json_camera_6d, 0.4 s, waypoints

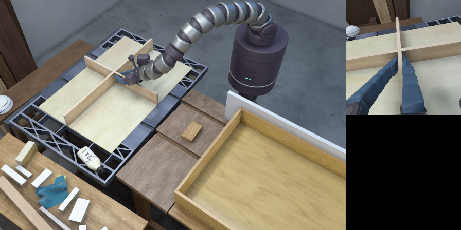R -296 -214 2018, -68 0 74, 57 -64 52, 11. Camera 1502, 0 -63 -78
{"arm": {"position": [-0.296, -0.214, 2.018], "rotation": [-0.470, -0.770, -0.432, 0.568, -0.638, 0.520], "gripper": 0.011}}

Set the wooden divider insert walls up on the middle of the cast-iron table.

{"arm": {"position": [-0.284, -0.232, 1.996], "rotation": [-0.481, -0.765, -0.429, 0.563, -0.644, 0.518], "gripper": 0.053}}
